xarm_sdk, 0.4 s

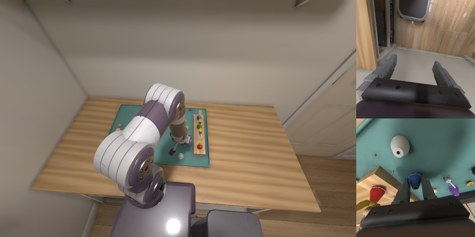R -58 -488 840, -11 -32 -94, 95 -30 -1, 31. L 403 88 1075, 0 0 -100, 0 100 0, 94. Base. Head -86 52. Camera -55 -77 1588, 4 -61 -79, -100 -7 0
right.set_servo_cartesian([-57.6, -487.5, 840.4, -179.5, 19.7, 72.5])
right.set_gripper_position(280)
left.set_servo_cartesian([403.2, 87.6, 1074.8, 179.9, 0.0, -180.0])
left.set_gripper_position(850)
base.move(0.0, 0.0, 0.0)
head.move(-85.9, 52.1)

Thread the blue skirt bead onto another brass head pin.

right.set_servo_cartesian([-59.0, -488.7, 884.9, -179.6, 19.7, 72.4])
right.set_gripper_position(254)
left.set_servo_cartesian([403.2, 87.6, 1074.8, 179.9, -0.1, -180.0])
base.move(0.0, 0.1, 0.0)
head.move(-85.8, 52.1)
